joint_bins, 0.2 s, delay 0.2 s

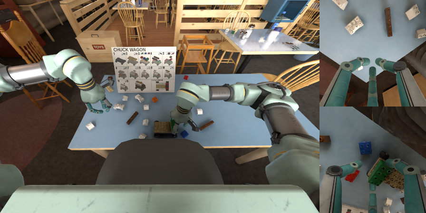R joints 77 32 -88 127 -140 111 147, 375 -96 780, 2 3 -100, -2 100 3, 64, tips 0 -37 147, 37 20 147, -36 21 147. L joints 99 58 -99 120 -119 105 -74, 420 280 861, 0 0 -100, -23 -97 0, 16, tips 0 16 146, 14 -8 146, -13 -8 147. Torso joints 259. Base. Head 0 52. Camera 101 1 1288, 62 0 -79, 0 -100 0

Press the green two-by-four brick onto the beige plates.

128 128 128 128 128 128 128 89 128 128 128 128 128 128 128 128 128 128 128 128 128 128 128 128 29 128 128 128 128 128 128 128 128 128 128 128 128 128 128 128
